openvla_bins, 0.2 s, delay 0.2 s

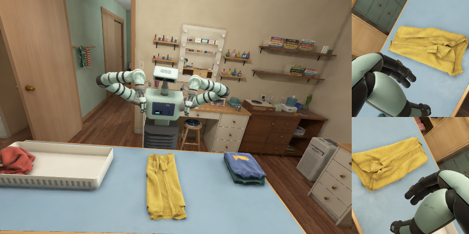R -217 -52 1007, -21 77 60, 37 64 -68, 39, tips 12 14 104, 18 65 105, 3 65 105. L 77 -31 1045, -3 78 63, 28 -60 75, 40, tips 13 -13 105, 18 -65 105, 3 -65 105. Base. Camera 1514, 11 -91 -41

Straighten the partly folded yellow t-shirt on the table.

129 130 126 129 128 128 122 128 128 128 128 128 128 128 128 128 129 130 126 129 128 128 125 128 128 128 128 128 128 128 128 128 129 128 128
